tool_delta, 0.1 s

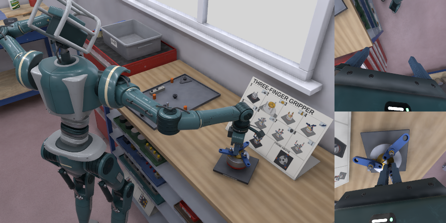R 287 918 945, 0 100 0, -34 0 -94, 11. L -552 736 1522, 0 100 0, -100 0 -7, 110. Base. Camera 1023, -1 60 80, 100 1 0

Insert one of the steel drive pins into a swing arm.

R501499502500500500489 L500500500 B500500500
